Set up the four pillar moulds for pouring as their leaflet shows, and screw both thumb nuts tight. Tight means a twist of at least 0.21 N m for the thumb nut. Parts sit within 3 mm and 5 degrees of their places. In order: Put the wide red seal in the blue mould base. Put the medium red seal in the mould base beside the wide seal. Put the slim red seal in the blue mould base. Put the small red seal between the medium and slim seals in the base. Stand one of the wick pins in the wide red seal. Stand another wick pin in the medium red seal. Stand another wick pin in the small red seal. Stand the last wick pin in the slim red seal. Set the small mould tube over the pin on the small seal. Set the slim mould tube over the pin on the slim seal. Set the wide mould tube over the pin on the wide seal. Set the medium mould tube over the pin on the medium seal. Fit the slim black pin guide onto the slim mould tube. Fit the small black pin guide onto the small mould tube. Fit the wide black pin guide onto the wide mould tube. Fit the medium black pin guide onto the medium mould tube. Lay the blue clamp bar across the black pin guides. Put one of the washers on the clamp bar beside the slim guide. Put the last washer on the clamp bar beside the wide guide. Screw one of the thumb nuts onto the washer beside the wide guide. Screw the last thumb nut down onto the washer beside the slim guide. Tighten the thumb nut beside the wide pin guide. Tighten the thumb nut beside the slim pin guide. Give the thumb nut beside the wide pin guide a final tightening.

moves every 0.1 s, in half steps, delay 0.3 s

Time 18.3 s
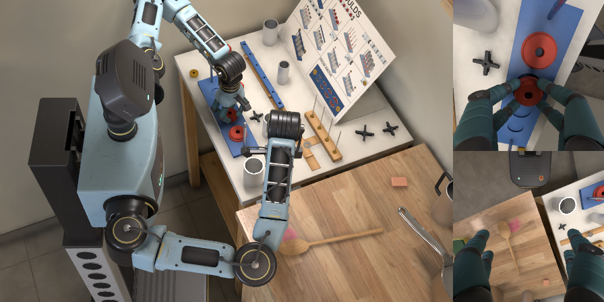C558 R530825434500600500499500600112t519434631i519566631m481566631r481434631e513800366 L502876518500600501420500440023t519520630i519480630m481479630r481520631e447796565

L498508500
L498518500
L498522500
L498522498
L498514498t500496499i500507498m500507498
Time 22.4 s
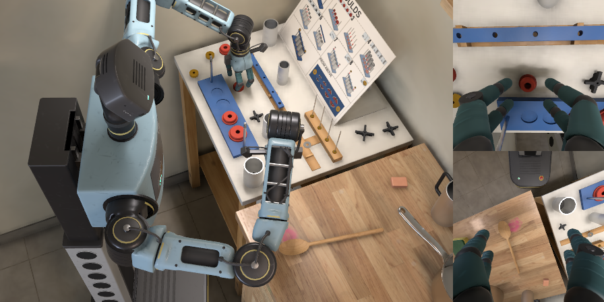C558 R530825434500600500499500600112t519434631i519566631m481566631r481434631e513800366 L510875552500600500537500407047t519532631i519468631m481468631r481532631e440790565

L496530497t500496500i500505500m500504500r500495500
L496526497t500495499i500508498m500508498r500492498
L498518500t500498500i500502500m500503500r500498500
Lt500495499i500509498m500508498r500491498
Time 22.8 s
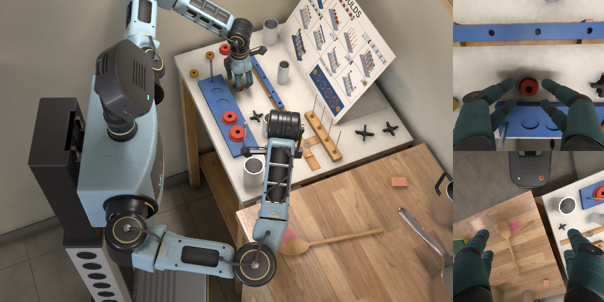C558 R530825434500600500499500600112t519434631i519566631m481566631r481434631e513800366 L510880553500600500537500407036t518526631i519474631m481473631r481526631e441791565

Lt500502501i500499501m500498501r500501501
Lt500501501i500498501m500498501
hold
hold
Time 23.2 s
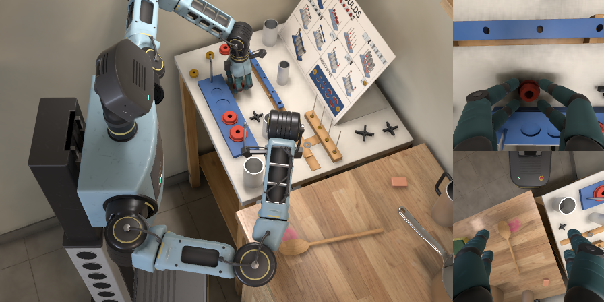C558 R530825434500600500499500600112t519434631i519566631m481566631r481434631e513800366 L510883553500600500537500407025t518521630i519480630m481480630r481520630e442792565

Lt500495500i500505500m500504500r500496500
Li500505500
Lt500495500i500505500r500495500
Lt500495500i500505500m500504500r500495500
Lt500495500i500505500m500504500r500496500
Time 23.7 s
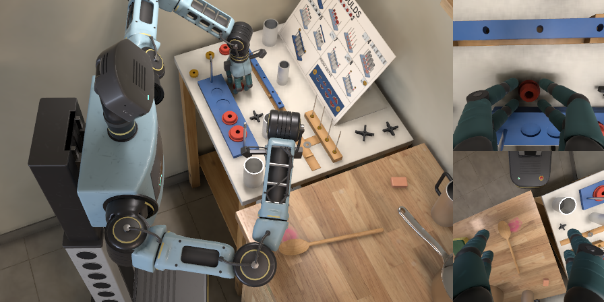C558 R530825434500600500499500600112t519434631i519566631m481566631r481434631e513800366 L510883553500600500537500407029t518523631i519478631m481477631r481522631e442792565

Lt500495500i500505500m500504500r500495500
Lt500495500i500505500m500504500r500495500
Lt500496500i500504500m500504500
Li500503500m500504500r500496500
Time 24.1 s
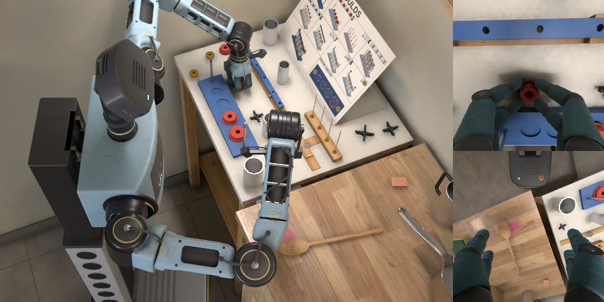C558 R530825434500600500499500600112t519434631i519566631m481566631r481434631e513800366 L510883553500600500537500407016t518516631i519484631m481482631r481516631e442792565

Lm500504500
L498486498t500497499i500504498m500503499r500496498
L498462498t500494497i500510496m500508497r500491496
L498426498i500509496m500507497
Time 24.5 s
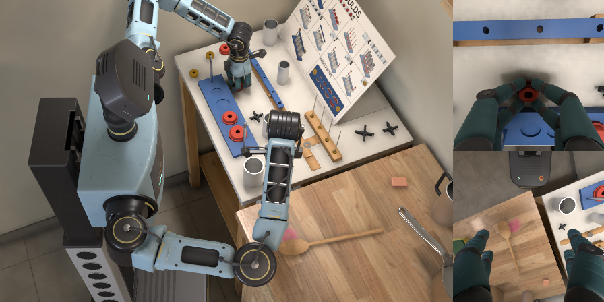C558 R530825434500600500499500600112t519434631i519566631m481566631r481434631e513800366 L510883553500600500537500407007t518511631i519488631m481487631r481512631e442792565

L498386498t500496498i500508497m500506497r500493497e468478495
L486360491t500496499i500509497m500507497r500492497
L457348481t500495498i500510496m500509496r500490496
L429360469t500493497i500512494m500510495r500488494
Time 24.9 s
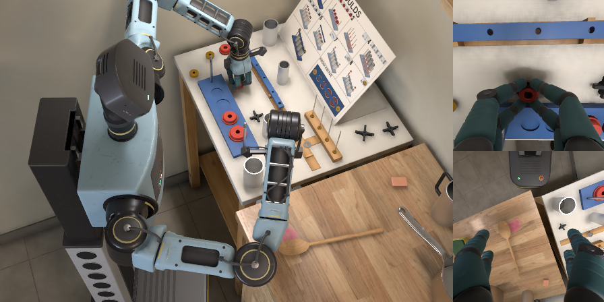C558 R530825434500600500499500600112t519434631i519566631m481566631r481434631e513800366 L510878553500600500537500407003t519509630i519490631m481488631r481511631e441790565

L407384458t499494497i500511495m500510496r500489495
L407422456m500509496
L424460464e435476470
L450496475
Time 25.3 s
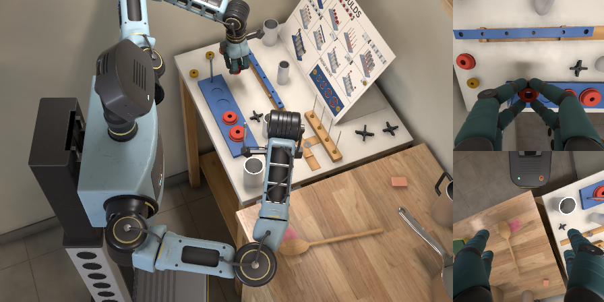C558 R530825434499600500499500600112t519434631i519566631m481566631r481434631e513800366 L506857551501600500537500407002t519508630i519490631m481489630r481511631e431784563

L474522486
L487548493
L495574495
L497596495
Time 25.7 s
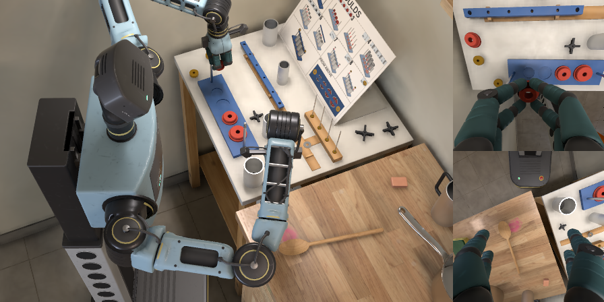C558 R530825434500600500499500600112t519434631i519566631m481566631r481434631e513800366 L493847545501600501537500407002t519508630i519490631m481489630r481511631e419778558

L497612495
L498610498
L496594497
L496568497
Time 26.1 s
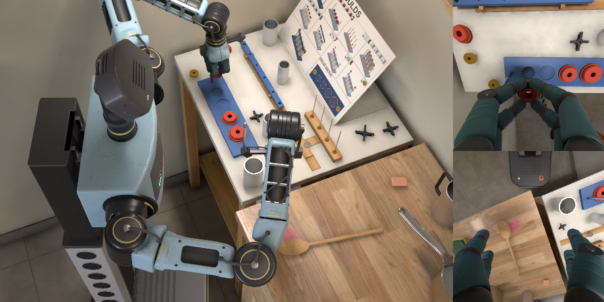C558 R530825434500600500499500600112t519434631i519566631m481566631r481434631e513800366 L492858544500600500537500407002t519508630i519490631m481489630r481511631e421778558

L496538497i500512495m500510496r500488495
L496516497
hold
hold
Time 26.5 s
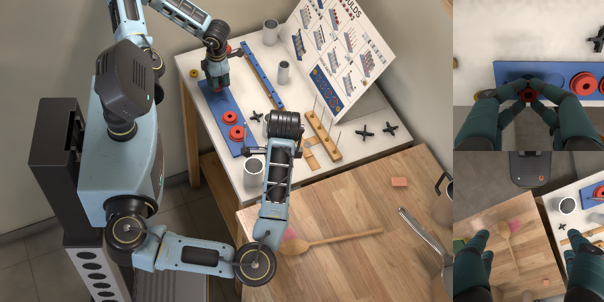C558 R530825434500600500499500600112t519434631i519566631m481566631r481434631e513800366 L493873544500600500537500407002t519508630i519490631m481489630r481511631e427781561

hold
L500508500
L500518500
L500524500
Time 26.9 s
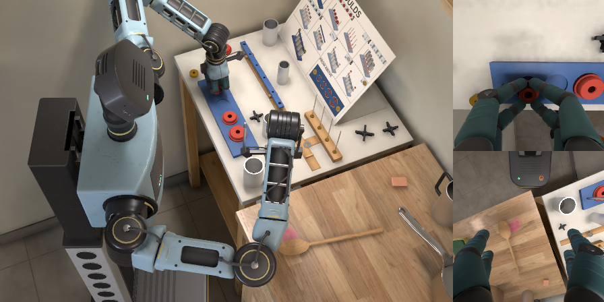C558 R530825434500600500499500600112t519434631i519566631m481566631r481434631e513800366 L492875544500600500537500407002t519508630i519490631m481489630r481511631e428781562

L500524500
hold
L498508498
hold
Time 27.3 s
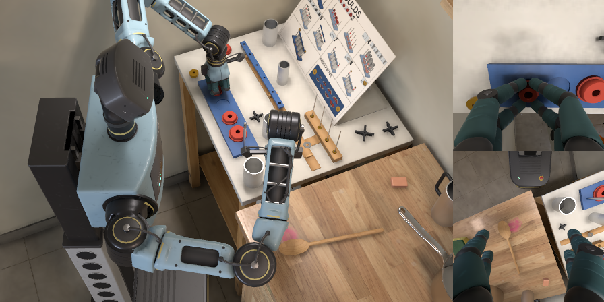C558 R530825434500600500499500600112t519434631i519566631m481566631r481434631e513800366 L493878545500600500537500407002t519508630i519490631m481489630r481511631e429782562

hold
hold
Lt499496498i500510495m500508496r500490495
Lt499503500i500501498m500500499r500499498
Lt499512501i500490500m500491501r500509500
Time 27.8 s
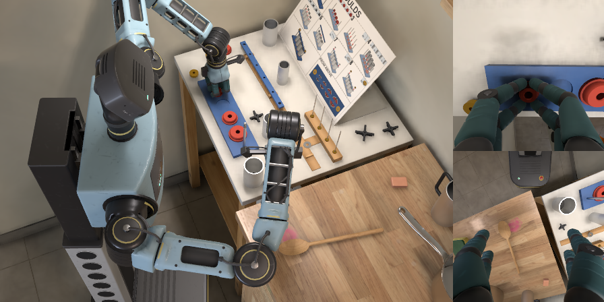C558 R530825434500600500499500600112t519434631i519566631m481566631r481434631e513800366 L493880545500600500537500407002t519508630i519490631m481489630r481511631e430783562

Lt499514501i500487500m500488501r500512500
Lt500513501i500485501m500487501r500513501
Lt500506501i500492501m500493501r500508501
Lr500503500
hold
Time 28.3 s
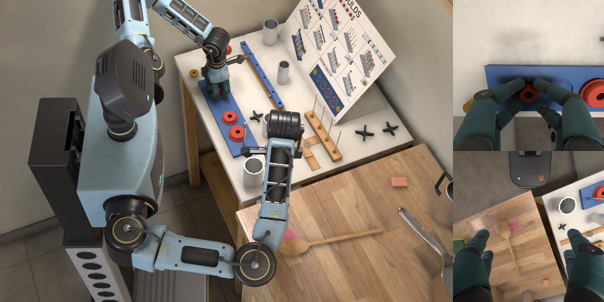C558 R530825434500600500499500600112t519434631i519566631m481566631r481434631e513800366 L493880545500600500537500407017t519517631i519484630m481483630r481516630e430783562

L498484498
L498460498i500501500
L498422498e462484488
L498384498
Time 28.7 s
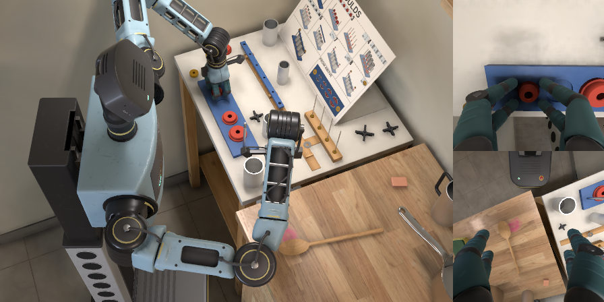C558 R530825434500600500499500600112t519434631i519566631m481566631r481434631e513800366 L493880545500600500537500407031t519524631i519476631m481476631r481523631e430783562

L496352497
L496328497r500500501
L497336514
L503366546e472498488
